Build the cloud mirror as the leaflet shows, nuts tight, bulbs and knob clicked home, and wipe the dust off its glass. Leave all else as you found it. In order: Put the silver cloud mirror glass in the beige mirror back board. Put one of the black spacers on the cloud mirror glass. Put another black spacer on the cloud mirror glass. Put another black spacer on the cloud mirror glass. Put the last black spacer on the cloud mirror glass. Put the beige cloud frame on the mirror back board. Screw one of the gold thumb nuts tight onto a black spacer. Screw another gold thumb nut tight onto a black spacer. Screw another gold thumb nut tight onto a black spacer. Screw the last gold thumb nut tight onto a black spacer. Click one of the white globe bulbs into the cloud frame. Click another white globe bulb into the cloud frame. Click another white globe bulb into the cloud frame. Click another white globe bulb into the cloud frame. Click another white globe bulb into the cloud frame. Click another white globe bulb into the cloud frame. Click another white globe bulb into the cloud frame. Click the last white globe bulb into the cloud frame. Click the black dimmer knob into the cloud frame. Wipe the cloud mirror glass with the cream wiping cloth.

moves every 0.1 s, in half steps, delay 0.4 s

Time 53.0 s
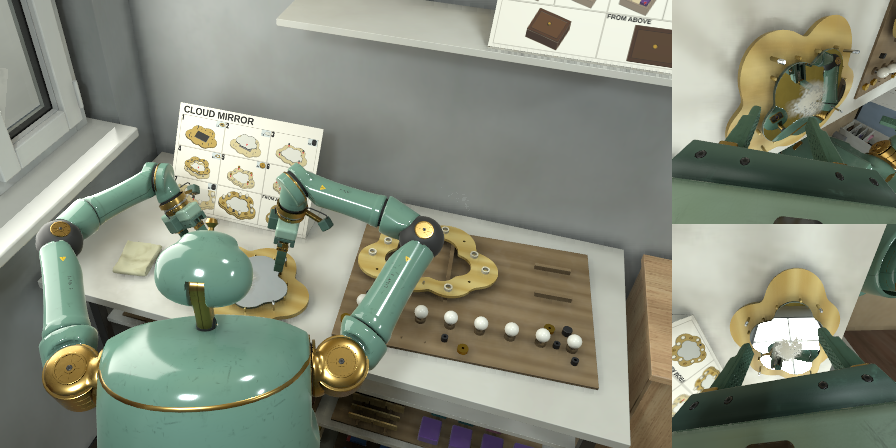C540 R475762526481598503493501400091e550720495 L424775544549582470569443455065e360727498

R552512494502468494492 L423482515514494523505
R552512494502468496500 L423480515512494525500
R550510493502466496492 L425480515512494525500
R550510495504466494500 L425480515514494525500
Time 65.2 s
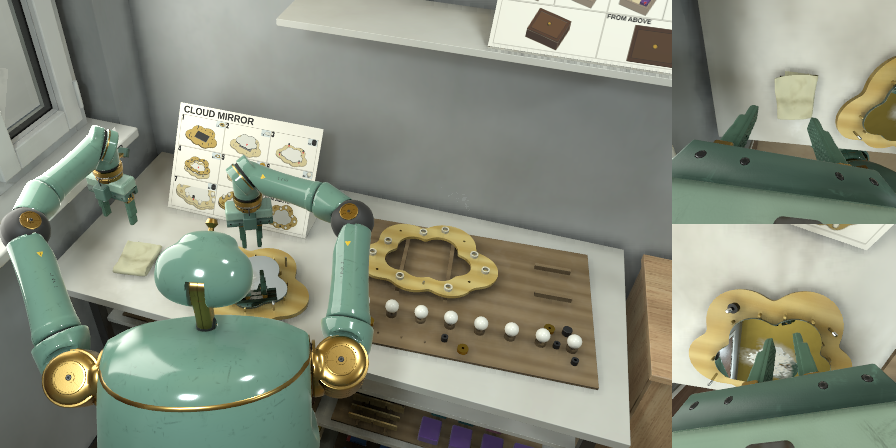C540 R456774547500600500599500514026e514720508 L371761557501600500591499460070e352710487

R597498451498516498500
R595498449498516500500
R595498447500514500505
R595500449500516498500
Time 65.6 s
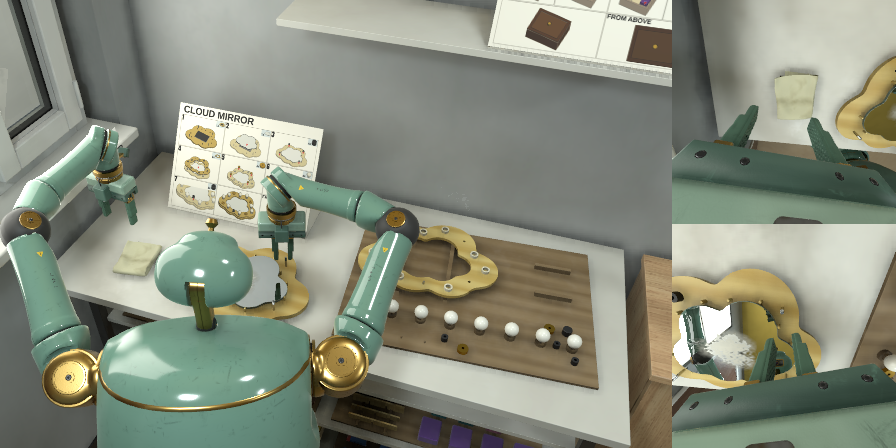C540 R476774536500600500600500502023e537719502 L371761557501600500591499460070e352710487

R595500449498516498500
R595500447498516498500
R595500447498516498500
R595498449498516498500
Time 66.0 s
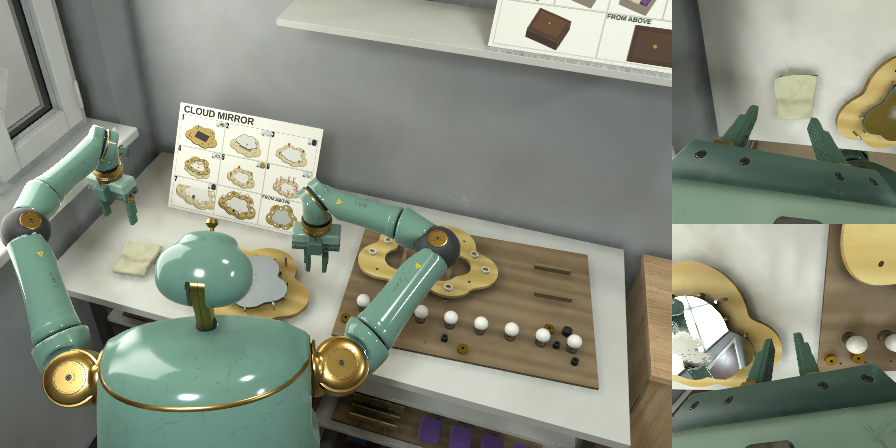C540 R497774526500600501600501491028e557721490 L371761557501600500591499460070e352711487

R597498449498516498503
R595500447500516498500
R595500447500516498497
R597500449498514498500
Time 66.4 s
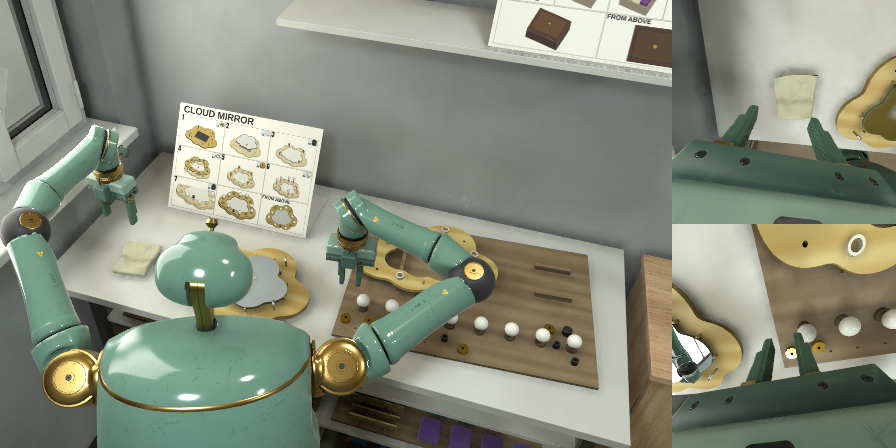C540 R517774515500600500598500479028e573727473 L371761557501600500591499460070e352711487

R597500449498516498500e519564421
R595500449498516498500e511554423 Le500504502
R595500447498516498500e504528416 Le498506500
R595502449498516498500
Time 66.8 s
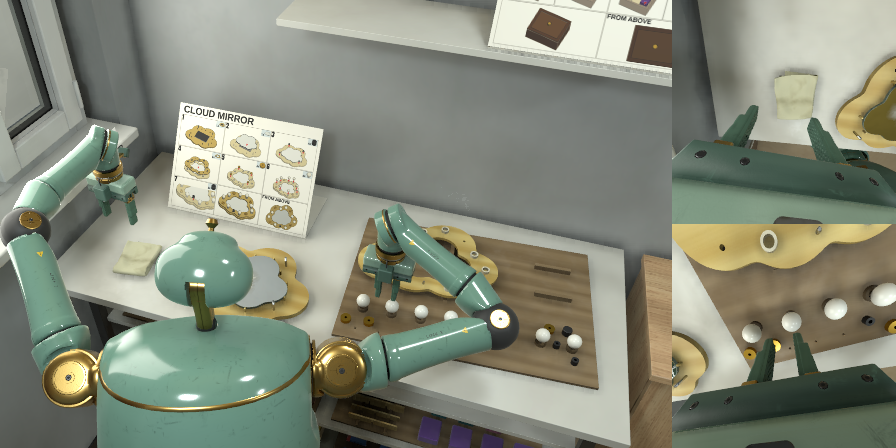C540 R538774504500600501595500468027e583739454 L371761557501600500591499460070e352711487

R581512458500514496505e495498420
R556534470500510496500
R531546484500506498496e493498454
R512546495
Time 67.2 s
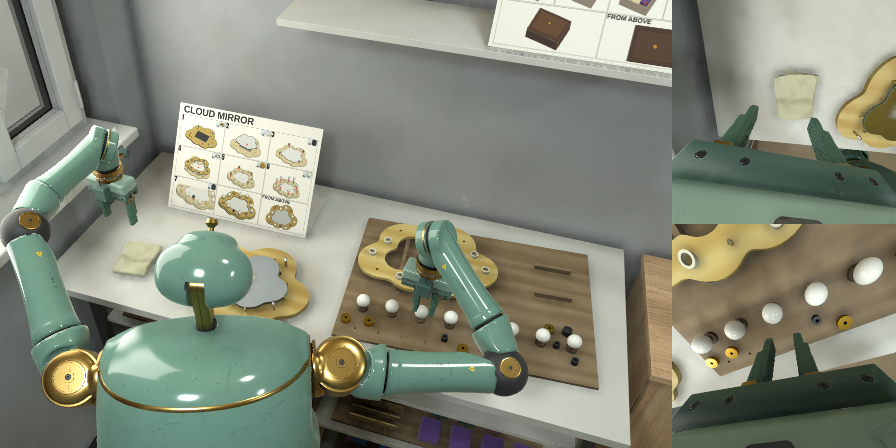C540 R559774493499600500590501457027e586751436 L371761557501600500592499460070e352711487

R502538498
R500530498
R500524496
R500518498
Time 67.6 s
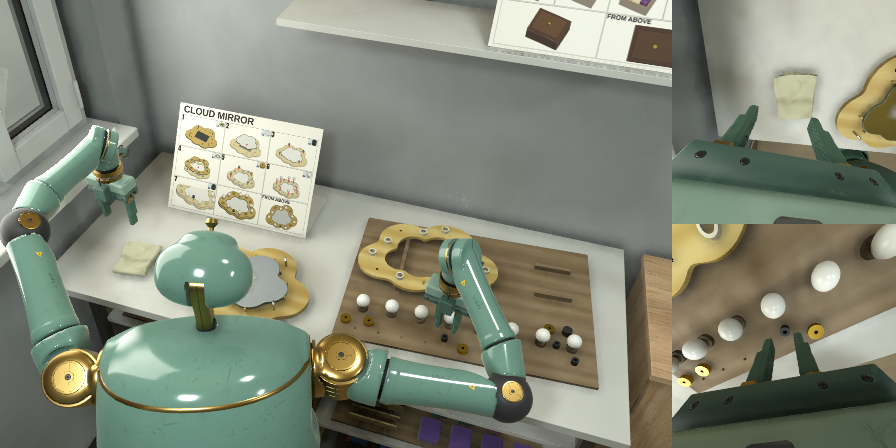C540 R569783488500600500587500451028e584752421 L371761557501600500591499460070e352711487

R500514500
R502508500
R502504498
hold
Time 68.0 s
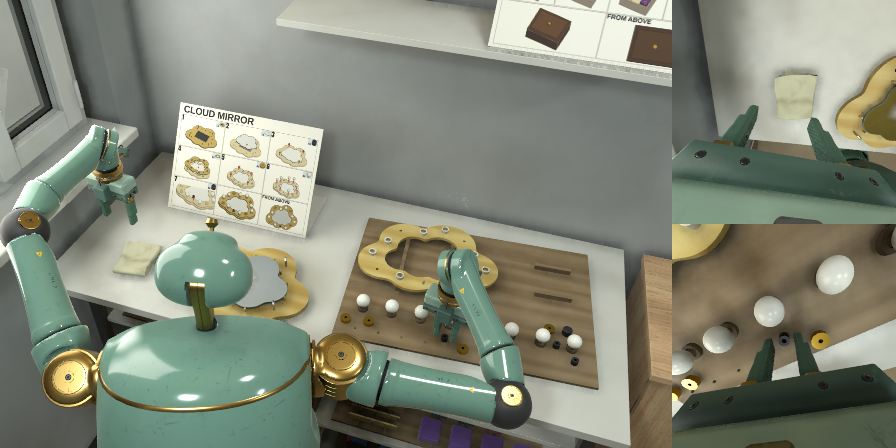C540 R569788488500600500587500451028e584753419 L371761557501600500591499460070e352711487

hold
hold
R500498500500500500472
hold
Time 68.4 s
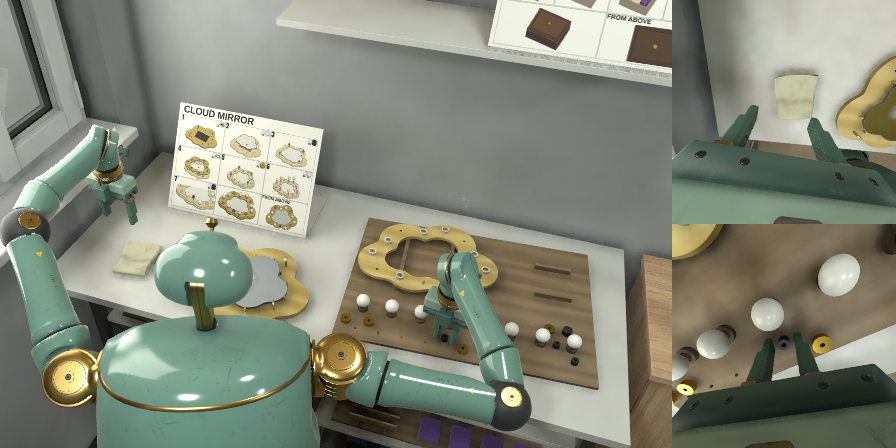C540 R569790488500600500587500451028e584754419 L371761557501600500591499460070e352711487

hold
hold
hold
hold
hold
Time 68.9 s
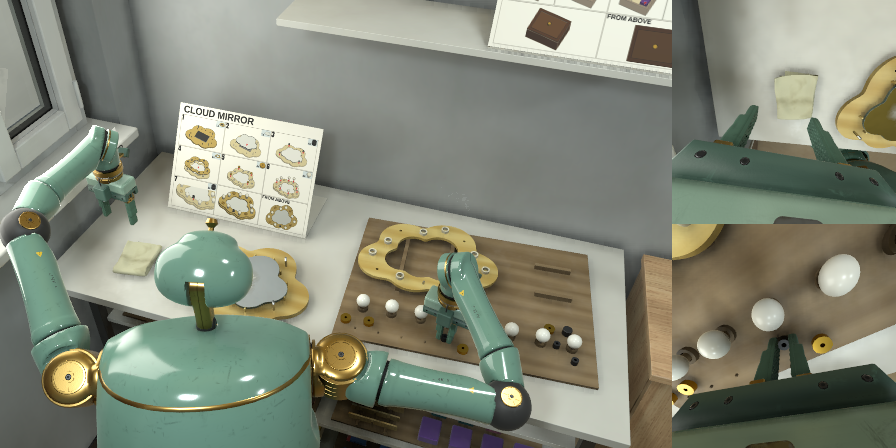C540 R569790488500600500587500451015e584753419 L371761557501600500591499460070e352711487

hold
R500494498
R500488498
R500480498
R500470500
R500458500
R496450500
R480446503500502500500
R460450507498506500500
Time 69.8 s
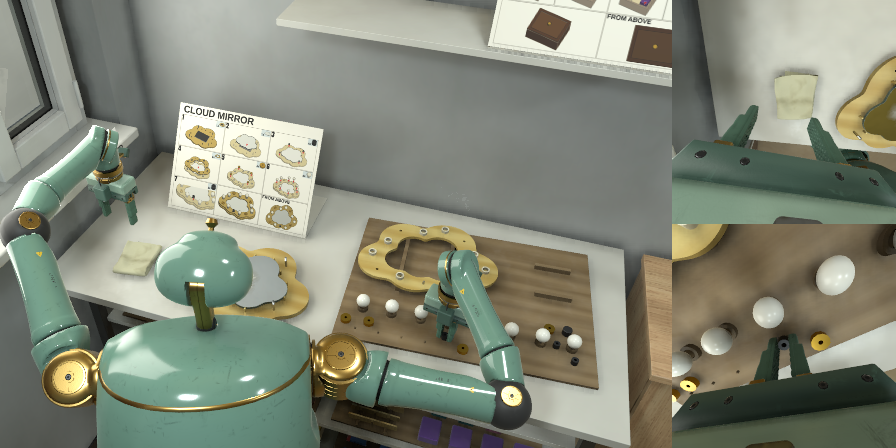C540 R569788488500600500587500451015e584753419 L371761557501600500591499460070e352711487

R433470513498510500500
R411490518500512500500
R401498521500514500500
R401498521500514502500
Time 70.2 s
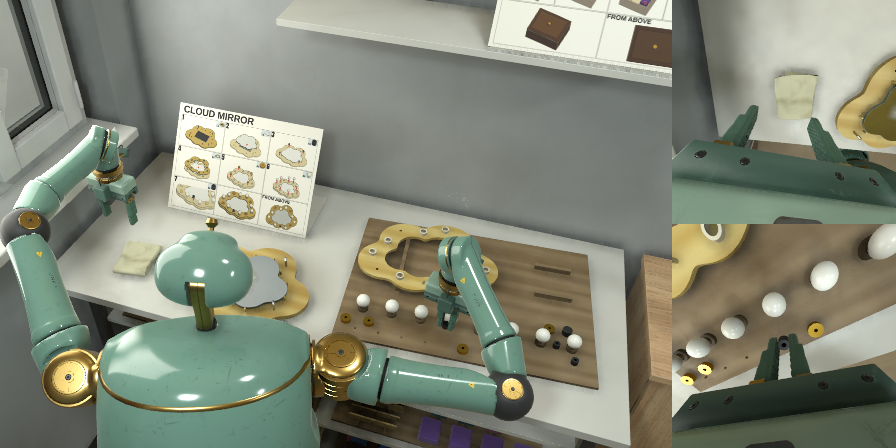C540 R568777488500600500587500450015e584749423 L371761557501600500591499460070e352711487

R401500521500514502500
R399500521500514502500
R401500521500514502500e480474594
R403500521502514502500
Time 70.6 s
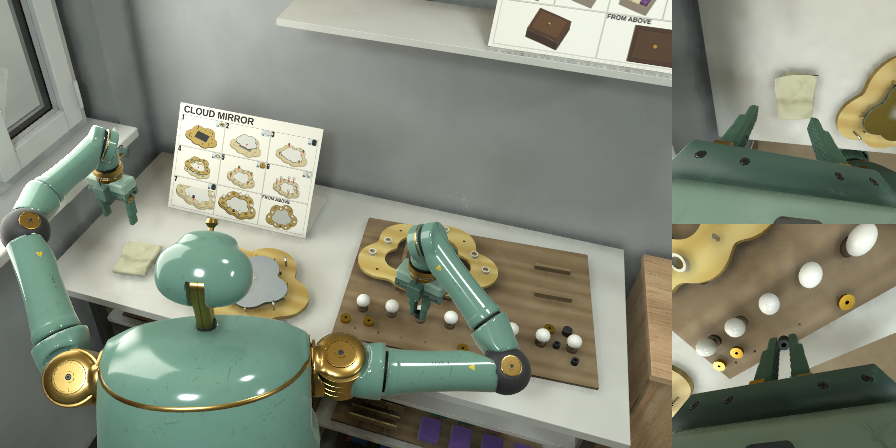C540 R550774492501600500582499443015e586747436 L371761557501600500592499460070e352711487

R401500519502514502500
R401502519500514502500
R401500521500514502500e443486598
R401498519500514502500
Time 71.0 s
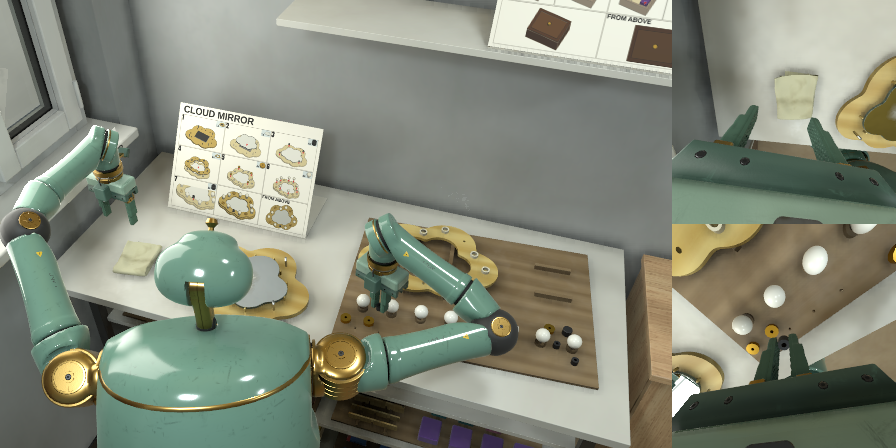C540 R529774497501600499575498434015e583743456 L371761557501600500591499460070e352711487

R401498519500514502500
R401500519500514502500
R401502521502514502500
R401500521502514502500
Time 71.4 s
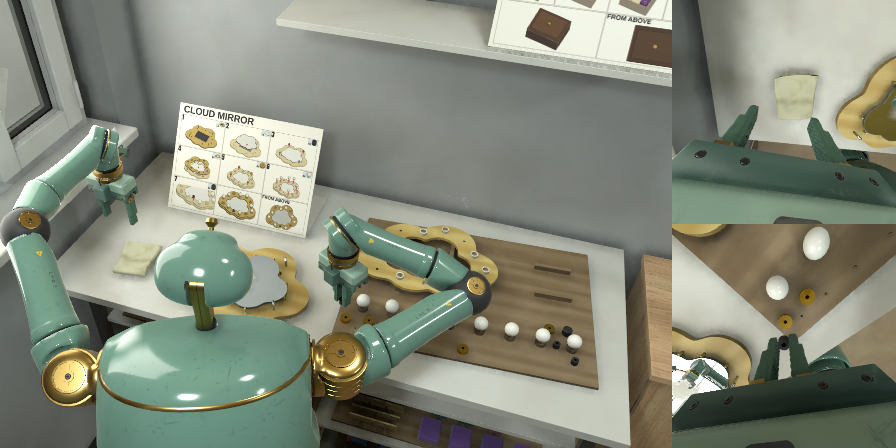C540 R507774501502600500568499427015e572739479 L371761557501600500591499460070e352711487

R403500521500514502500
R403500521500514502500
R401500521502514502500
R401500521502514502500
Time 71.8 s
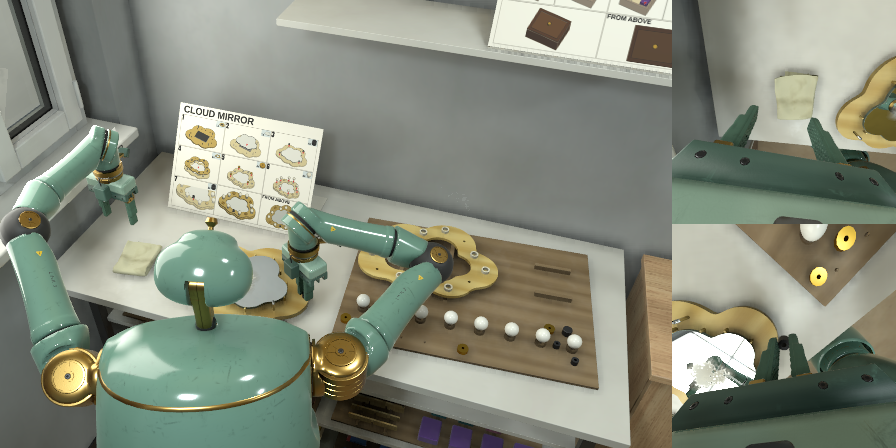C540 R486774506501600499560499420015e554738497 L371761557501600500591499460070e352711487

R401500523502514502500
R401500523502514502500
R401500523502516502500
R401500521502516502500
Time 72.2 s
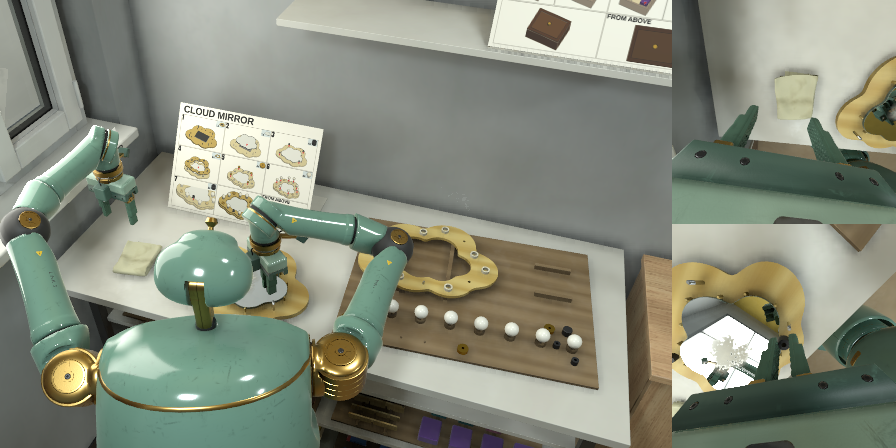C540 R465774510501600499551499414015e534737508 L371761557501600500591499460070e352710487

R399502523502514502500
R401502523502514502500
R409502520502512502500
R419500518502512502500
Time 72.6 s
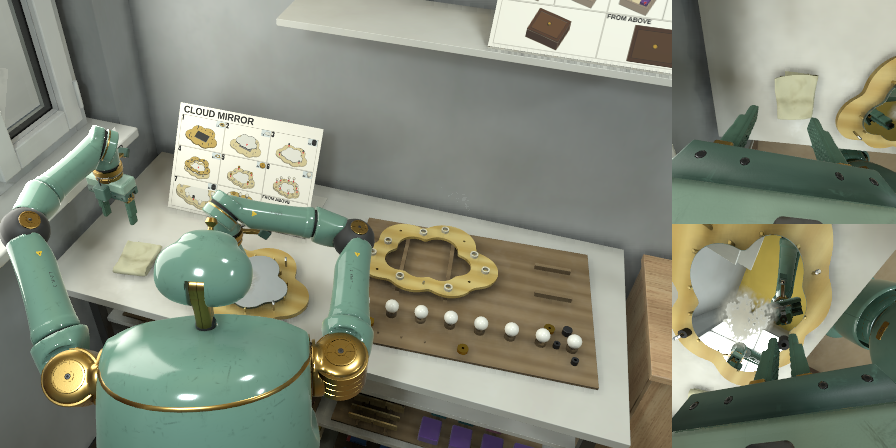C540 R443774515501600499541499409015e513736513 L371761557501600500591499460070e352710487

R439504514502510502500
R463508511
R484506505502502502500
hold
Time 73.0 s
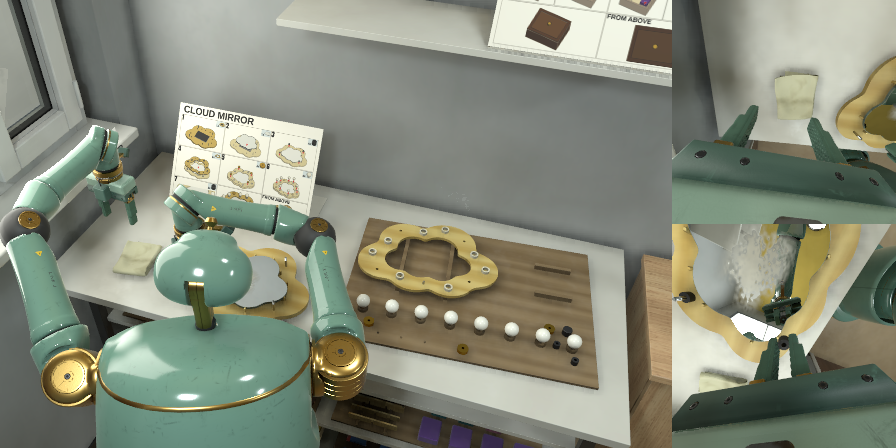C540 R422774520501600499532499405015e492734511 L371761557501600500592499460070e352711487

hold
hold
hold
R500504502
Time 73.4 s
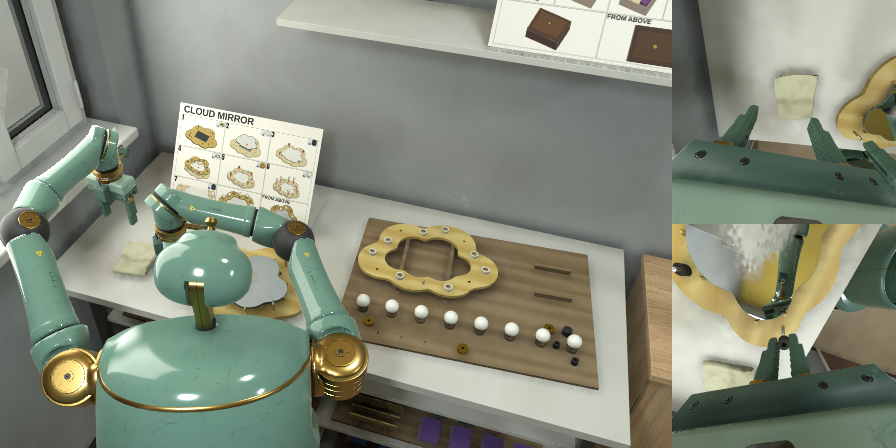C540 R413775522500600499527499404015e482735509 L371761557501600500591499460070e352711487

R500510502
R500516500
R502516498
R502512498
R500510500
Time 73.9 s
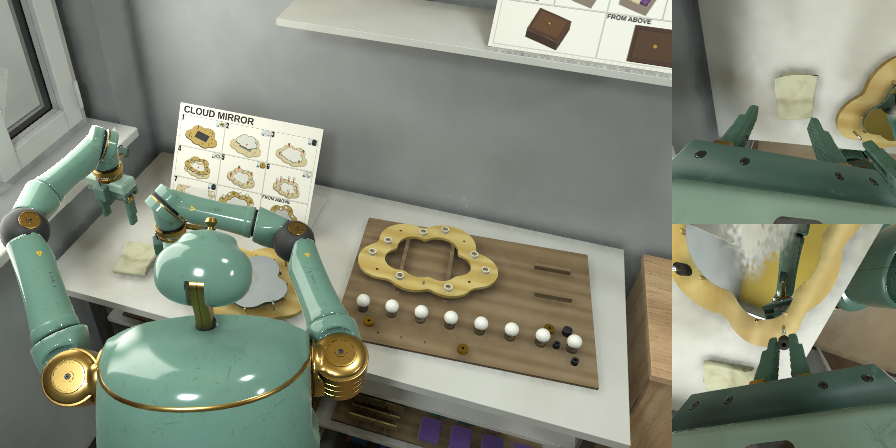C540 R413776522500600500527500404015e482735509 L371761557501600500591499460070e352711487

R500508500
R500506498
R500506498
R500508498
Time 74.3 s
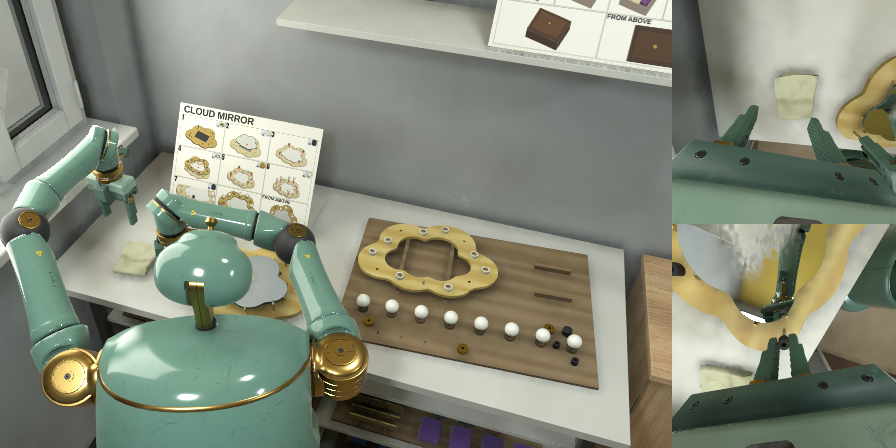C540 R413779522500600500527500404015e483737509 L371761557501600500591499460070e352711487

hold
hold
hold
R500504500
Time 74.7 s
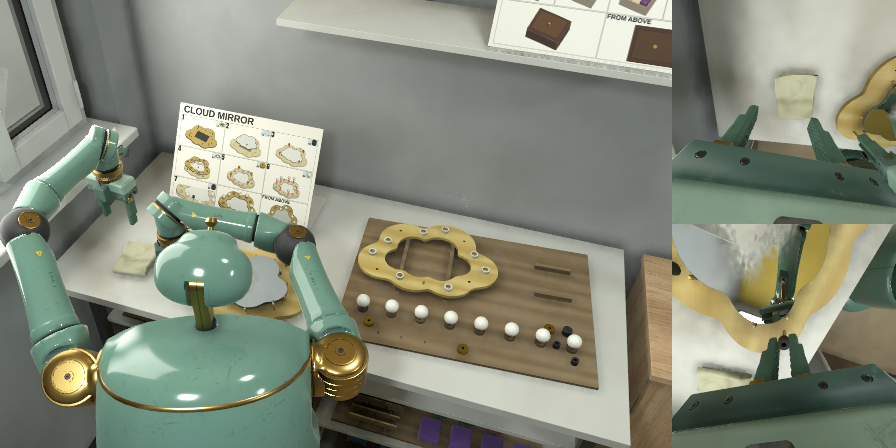C540 R413781522500600500527500404015e483738509 L371761557501600500591499460070e352710487

R500510498
R500514498
R500514500
R500516500
